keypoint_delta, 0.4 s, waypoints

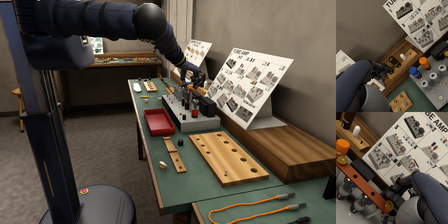R 106 269 955, 9 100 4, 89 -9 44, 31, tips 15 24 124, 24 70 125, 6 70 126, -10 40 66, -21 39 60. L -17 136 1246, 0 100 0, -100 0 -6, 96, tips 15 12 123, 21 -106 124, 4 -106 125, -13 -107 122, -28 -104 102. Base. Camera 450, 0 38 92, 100 0 0

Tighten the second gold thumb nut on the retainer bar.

R505499494509501492474500531t500500500i500501500m500499500r500500500l500500500 L500500501 B500500500
